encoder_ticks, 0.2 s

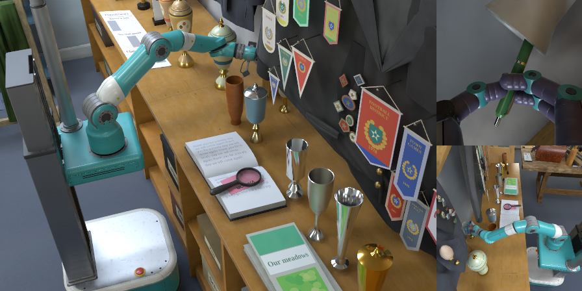R joints -16 49 68 -116 48 -26, 736 38 1002, 89 -42 -19, 21 74 -64, 0, tips 0 -8 109, 10 0 107, -10 8 110. Torso joints 450. Camera 66 -1652 2079, 19 75 -63, 96 -28 -5
1869,2600,2822,723,2599,1757,0,0,-8,109,10,0,107,-10,8,110,450

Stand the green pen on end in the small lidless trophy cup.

1876,2607,2812,754,2580,1761,0,0,-3,106,10,-1,106,-10,-3,103,450
